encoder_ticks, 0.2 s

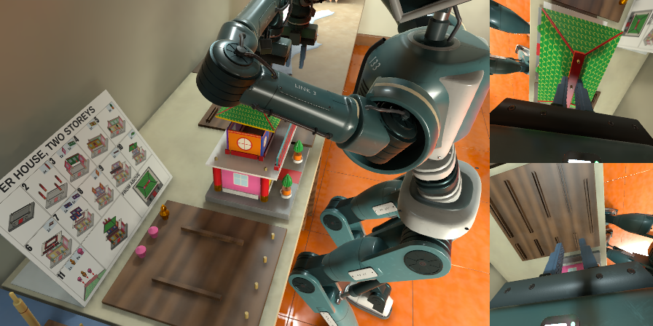R joints 113 49 -102 114 -74 89 -38, 403 -189 200, 0 0 -100, -98 -20 0, 30. L joints 119 33 -92 113 -68 97 1, 373 108 276, 8 8 -99, 98 20 9, 15. Torso joints 301. Base. Camera -12 853 749, 38 -66 -65, -87 -49 0
3333,2603,890,3350,1203,3063,1617,30,3397,2426,1005,3331,1277,3157,2065,15,301,0,0,2048

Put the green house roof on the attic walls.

3333,2603,890,3350,1203,3063,1617,30,3389,2432,1000,3344,1268,3148,2069,0,301,0,0,2048
